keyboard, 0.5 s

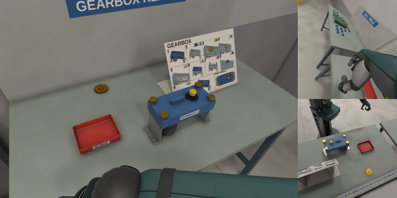R -143 477 108, 0 100 -1, -97 0 23, 22, tips 16 20 109, 17 71 106, 7 44 74. Base. Camera 699, 2 69 73, 100 -3 0

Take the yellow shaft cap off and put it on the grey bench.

> d65 w93 e14 z3 thumb -1 -10 2 index -2 12 3 middle 0 0 2
